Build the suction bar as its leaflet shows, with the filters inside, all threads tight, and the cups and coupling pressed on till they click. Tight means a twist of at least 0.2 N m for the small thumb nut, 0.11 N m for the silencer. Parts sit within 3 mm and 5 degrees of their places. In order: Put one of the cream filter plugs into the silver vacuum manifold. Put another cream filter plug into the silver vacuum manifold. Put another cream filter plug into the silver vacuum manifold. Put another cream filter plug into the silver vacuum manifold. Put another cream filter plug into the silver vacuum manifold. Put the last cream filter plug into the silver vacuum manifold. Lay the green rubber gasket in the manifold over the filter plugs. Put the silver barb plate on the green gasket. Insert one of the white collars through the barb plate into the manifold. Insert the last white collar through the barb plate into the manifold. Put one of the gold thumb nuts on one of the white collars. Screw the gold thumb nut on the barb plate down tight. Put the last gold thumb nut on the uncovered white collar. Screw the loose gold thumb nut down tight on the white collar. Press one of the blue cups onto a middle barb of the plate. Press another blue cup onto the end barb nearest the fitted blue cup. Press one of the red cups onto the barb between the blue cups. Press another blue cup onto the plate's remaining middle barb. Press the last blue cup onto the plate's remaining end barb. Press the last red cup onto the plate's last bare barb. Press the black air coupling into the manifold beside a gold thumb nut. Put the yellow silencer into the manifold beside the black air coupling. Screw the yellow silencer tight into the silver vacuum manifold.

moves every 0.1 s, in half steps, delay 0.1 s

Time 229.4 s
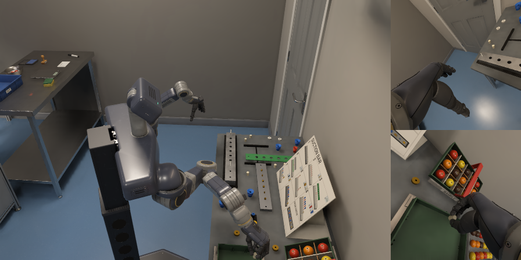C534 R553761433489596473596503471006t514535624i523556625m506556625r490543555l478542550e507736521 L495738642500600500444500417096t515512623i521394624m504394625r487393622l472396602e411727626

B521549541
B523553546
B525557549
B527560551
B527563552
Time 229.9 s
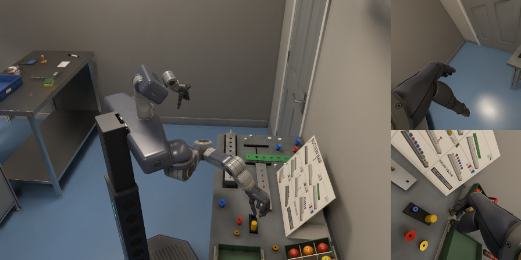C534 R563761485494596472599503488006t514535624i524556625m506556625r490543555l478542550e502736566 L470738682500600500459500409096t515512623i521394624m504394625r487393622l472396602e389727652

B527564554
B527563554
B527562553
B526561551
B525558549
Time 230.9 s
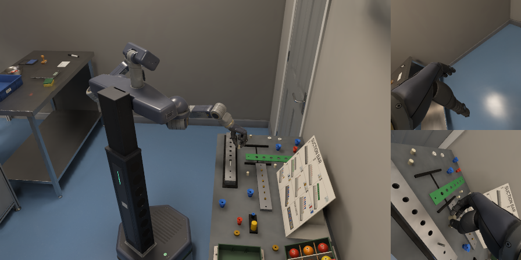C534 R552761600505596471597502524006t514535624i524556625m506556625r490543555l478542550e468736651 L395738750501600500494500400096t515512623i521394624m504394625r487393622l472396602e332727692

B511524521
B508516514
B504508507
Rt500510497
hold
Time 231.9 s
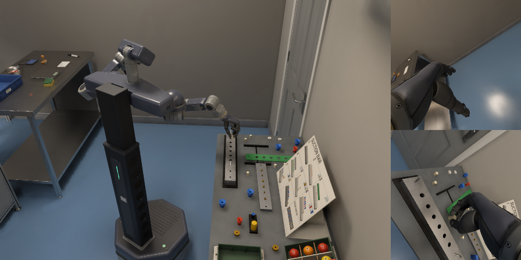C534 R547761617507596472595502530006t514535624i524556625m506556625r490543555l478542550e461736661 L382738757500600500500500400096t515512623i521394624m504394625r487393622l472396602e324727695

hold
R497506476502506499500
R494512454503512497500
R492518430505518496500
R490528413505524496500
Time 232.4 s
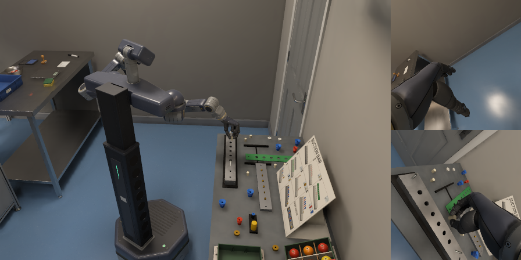C534 R546762610506596473597501524006t514535624i524556625m506556625r490543555l478542550e465738660 L382738757500600500500500400096t515512623i521394624m504394625r487393622l472396602e324727695

R490536407505526496500e539522490 L500498497
R490540413505524496500e538522488
R492540433502518496500e524522485
R494534454500512497500e509522486
R497520476502506499500
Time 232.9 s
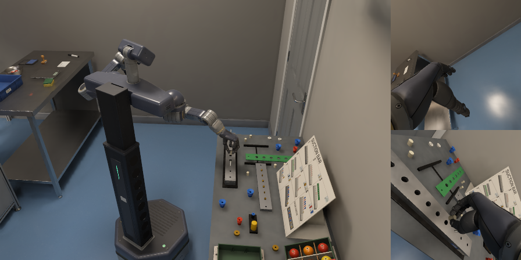C534 R544773589504597475600497504006t514535624i524556625m506556625r490543555l478542550e473745656 L382738757500600500500500400096t515512623i521394624m504394625r487393622l472396602e324727695

hold
Rt501510497i498496498
hold
hold
R499506498503500500500
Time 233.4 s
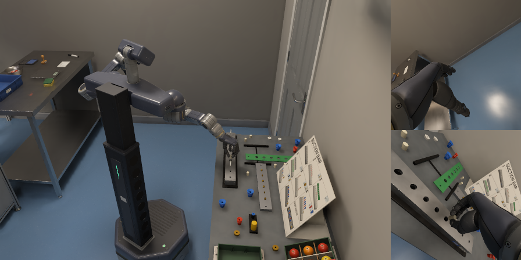C534 R543774588504597475600496502006t515535624i523556625m506556625r490543555l478542550e473746656 L382738757500600500500500400096t515512623i521394624m504394625r487393622l472396602e324727695

R497512500504500499500
R499514498
R500516497
R500518497
R500516497
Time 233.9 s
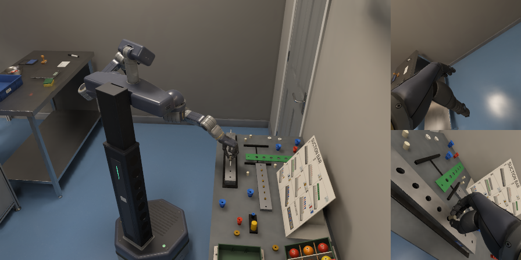C534 R543778588505597477600496502006t515535624i523556625m506556625r490543555l478542550e471747655 L382738757500600500500500400096t515512623i521394624m504394625r487393622l472396602e324727695

R500510497
hold
hold
Rt500507498i500497499m500495498
Rt500502499i500499499m500498499
Rt500499500i500501500m500501500
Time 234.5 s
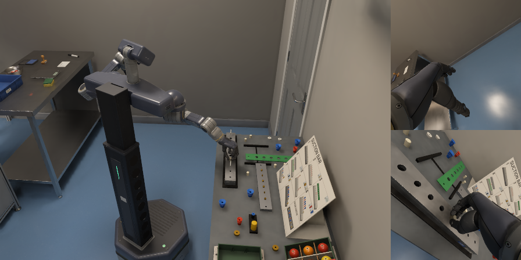C534 R543779588505597477600496502006t515535624i524556625m507556625r490543555l478542550e471747655 L382738757500600500500500400096t515512623i521394624m504394625r487393622l472396602e324727695

Rt500498500i500502500m500502500
Rt500497500i500504500m500504500
Rt500496500i500504500m500504500
Rt500492500i500509500m500510500r500498504l500498504
Rt500494500r500499503l500499503
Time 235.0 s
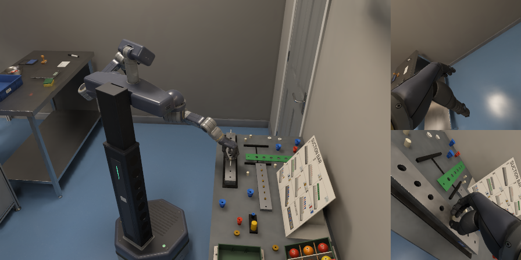C534 R543779588505597477600496502016t515530624i524561625m507561625r490543556l478542551e471747655 L382738757500600500500500400096t515512623i521394624m504394625r487393622l472396602e324727695

Rr500498507l501498506
Ri500502501r500499504l500499502
R502498499l501498503
R503484503r500500502l501499503
R507470508503500500500l501500504
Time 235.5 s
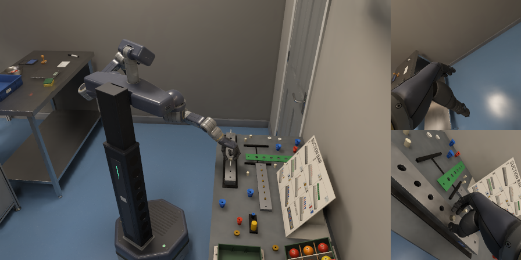C534 R543779588505597477600496502028t515525624i524568626m507568625r490540562l478539556e471747655 L382738757500600500500500400096t515512623i521394624m504394625r487393622l472396602e324727695

R514470522504498499500r500500502l500500502
R524474540504494499500r500500502l500500501
R536482559506492500500e495466518
R545488572508492501500
R550492581510492499500
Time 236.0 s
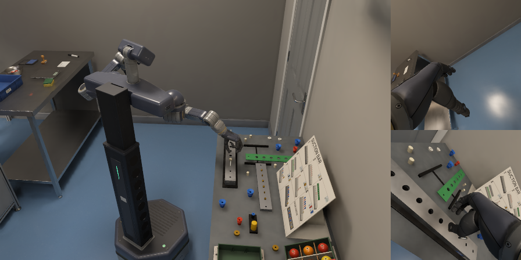C534 R550772600506598481600495506028t515525624i524568626m507568625r490540565l479539559e471739659 L382738757500600500500500400096t515512623i521394624m504394625r487393622l472396602e324727695

R551496583508492501500
R551500583508490501500e498474513
R550502584510490499500e501476510
R550504584510490499500e505484506
R550508581510490499500e510488505
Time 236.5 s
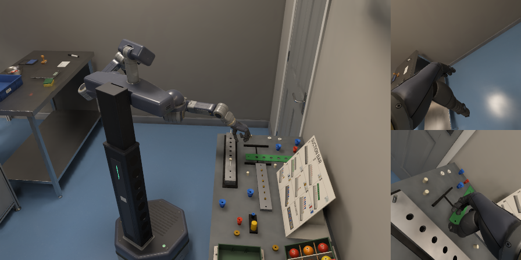C534 R564771624507599490599495514028t515525624i524568626m507568625r490540566l479539559e472733662 L382738757500600500500500400096t515512623i521394624m504394625r487393622l472396602e324727695

R550512581510492499500e514490504
R550514581510492499500e520492501
R547518578507490499500e523496499
R544522571507492499500e524498497
R535526555507494499500e519502497
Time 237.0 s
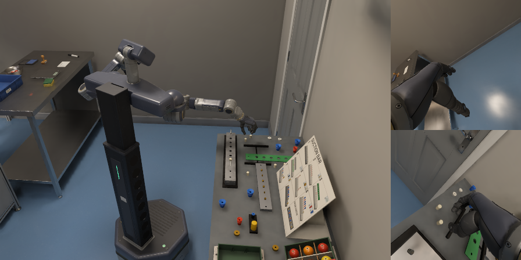C534 R577776647507600498597494523028t515525624i524568626m507568625r490540566l479539559e477731662 L382738757500600500500500400096t515512623i521394624m504394625r487393622l472396602e324727695

R522526534506496500500
R510518515
R503506500502500499500
R499500496
hold
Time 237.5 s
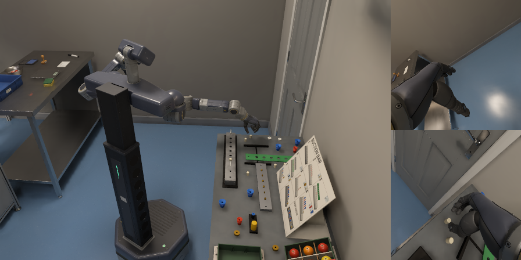C534 R582780654507600501597493525028t515525624i524568626m507568625r490540566l479539559e479732662 L382738757500600500500500400096t515512623i521394624m504394625r487393622l472396602e324727695

hold
hold
R500518497
R500534497
R500534497
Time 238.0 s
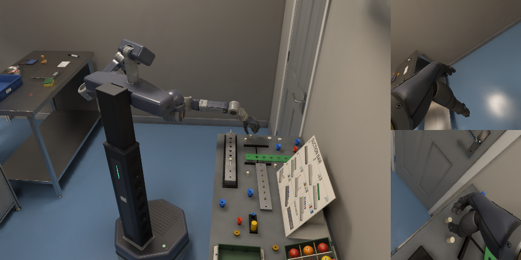C534 R581784654507600501597493525028t515525624i524568626m507568625r490540566l479539559e478734661 L382738757500600500500500400096t515512623i521394624m504394625r487393622l472396602e324727695

R502526496
R500516497
hold
hold
hold
hold
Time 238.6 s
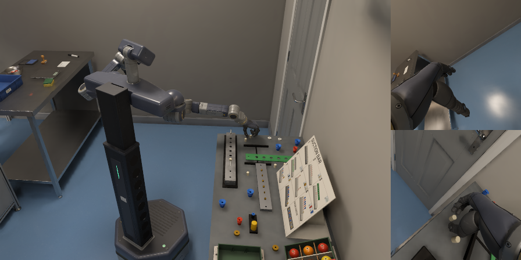C534 R581788654507600501597493525028t515525624i524568626m507568625r490540566l479539559e478737660 L382738757500600500500500400096t515512623i521394624m504394625r487393622l472396602e324727695

hold
R500498497
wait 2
R502498499
hold
Rt500503501i500494500m500496500
Rt500504501m500495500
Rt500505500i500493500m500495500
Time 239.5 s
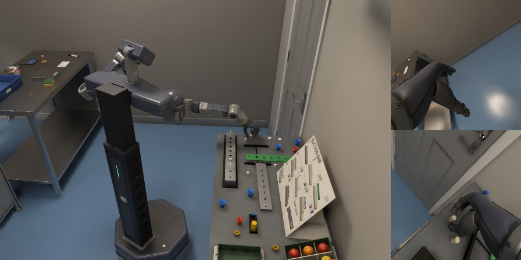C534 R582787654507600501597493525022t515527625i524564626m507565625r490540566l479539559e478736660 L382738757500600500500500400096t515512623i521394624m504394625r487393622l472396602e324727695

Rt500506500i500493500m500495500
Rt500506500i500493500m500495500
Rt500505500i500493500m500495500
Rt500506500i500493500m500494500
Rt500501499m500494499
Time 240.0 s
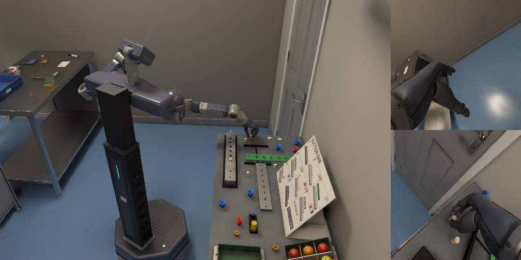C534 R582787654507600501597493525008t515534625i524555627m507558626r490540566l479539559e478736660 L382738757500600500500500400096t515512623i521394624m504394625r487393622l472396602e324727695

Rt500505498i499497498m500498498
Rt501510497i498496498m499497498r500500498l500501498
R497498497t502516495i499496497m499497497r500500497l501500497
R492484494t502512496i499496498m499496498l501500497
R484468490t501508497i499497498m500496498r500500497l501500497
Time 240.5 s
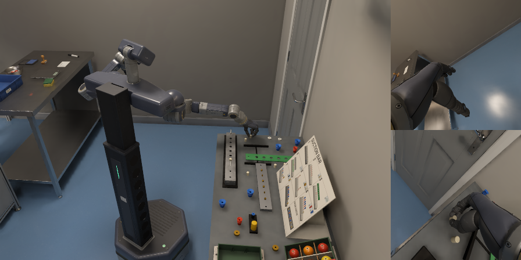C534 R581786654507600501597493525004t515537624i524552625m506559625r490540563l479539557e478736660 L382738757500600500500500400096t515512623i521394624m504394625r487393622l472396602e324727695

R463456482t501506498i499498499m500494498r500500497e471480512
R439454473i499497499l500500498e452480513
R423458464500502500500t501507498r500500497l500500498e439490506
R415464461t501509498i499496499l500501498e432492501
R413472462501502502500t501510497m500494497r500501497l500501498
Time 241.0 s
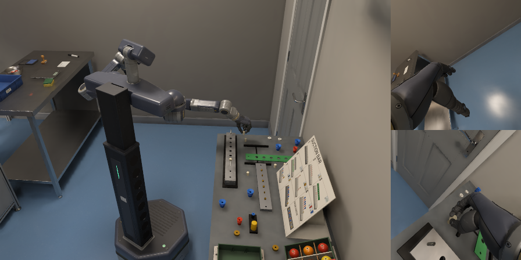C534 R564775646508600501597492524005t515536624i524552625m506558625r491540559l479540553e464733662 L382738757500600500500500400096t515512623i521394624m504394625r487393622l472396602e324727695

R417482464m500493497
R434496467500502503500t501511497i499495499l500501499
R455508476i499495498r499501499l500501499
R477510486
Rt500509497i499497498r499501499l500501499
